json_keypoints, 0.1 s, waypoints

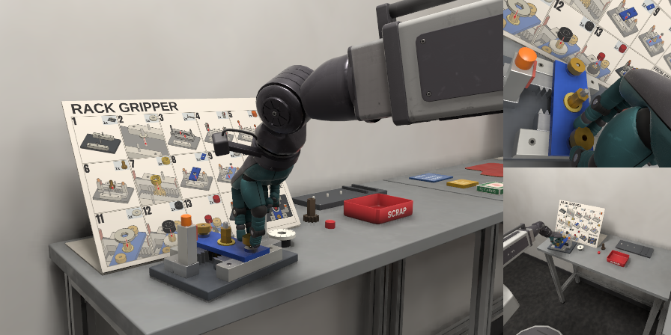R 647 26 68, -1 1 -100, 91 -41 -1, 17, tips 13 30 122, 24 61 123, 6 63 123, -8 28 65, -17 31 56. Camera 165 490 280, 71 -69 -16, -70 -72 -1
{"arm": {"points": [648.3, 24.5, 188.4, 630.9, 33.4, 68.6, 664.1, 18.2, 68.2], "thumb": [13.1, 30.5, 121.7], "index": [23.8, 60.9, 122.6], "middle": [6.1, 63.1, 122.5], "ring": [-7.7, 28.4, 64.5], "little": [-16.7, 31.1, 56.5]}}

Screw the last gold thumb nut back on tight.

{"arm": {"points": [648.2, 25.2, 188.0, 642.7, 35.2, 68.1, 653.1, 16.0, 68.0], "thumb": [17.3, 48.2, 115.7], "index": [22.3, 52.2, 120.4], "middle": [5.9, 53.8, 118.8], "ring": [-7.9, 28.4, 63.0], "little": [-16.2, 31.2, 57.2]}}
